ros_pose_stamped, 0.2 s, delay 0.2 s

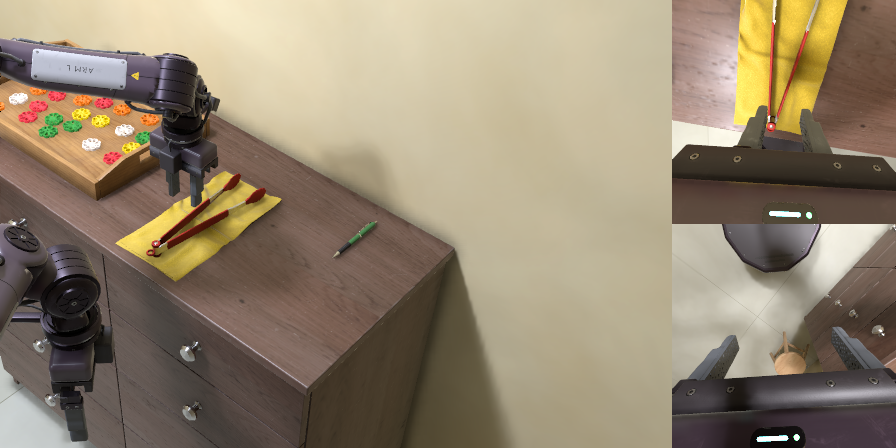R 304 44 156, 0 0 -100, 0 100 0, 110. L 432 507 113, 0 1 -100, 79 -62 0, 38. Camera 460 -672 1079, 16 74 -65, 99 -13 9
right_pose: {position: {x: 0.3044, y: 0.0438, z: 0.1561}, orientation: {x: 0.000, y: -1.000, z: 0.002, w: 0.001}}
right_gripper: {position: 0.1100}
left_pose: {position: {x: 0.4324, y: 0.5066, z: 0.1126}, orientation: {x: -0.900, y: -0.437, z: -0.003, w: 0.002}}
left_gripper: {position: 0.0379}

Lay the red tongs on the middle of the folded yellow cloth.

right_pose: {position: {x: 0.3044, y: 0.0437, z: 0.1561}, orientation: {x: 0.000, y: -1.000, z: 0.001, w: 0.000}}
left_pose: {position: {x: 0.4141, y: 0.4237, z: 0.1432}, orientation: {x: -0.900, y: -0.437, z: -0.001, w: 0.001}}
left_gripper: {position: 0.0529}
